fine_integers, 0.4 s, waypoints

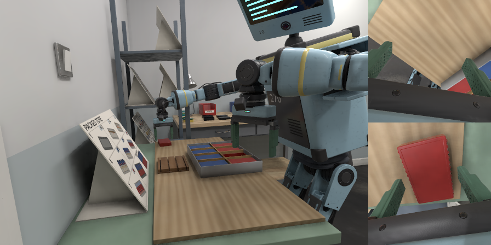R 629 -354 51, 0 0 -100, 99 14 0, 83. L 370 337 165, 0 -1 -100, 54 -84 1, 110. Base. Camera 610 909 344, -8 -98 -16, -99 9 -5
62949,-35410,5139,-20540,-23755,39,8316,37002,33668,16473,30096,8794,-5,11000,0,0,0

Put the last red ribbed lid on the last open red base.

62908,-35349,4320,-20536,-23758,39,8316,36995,33664,16470,30096,8792,-7,11000,-1,-5,0
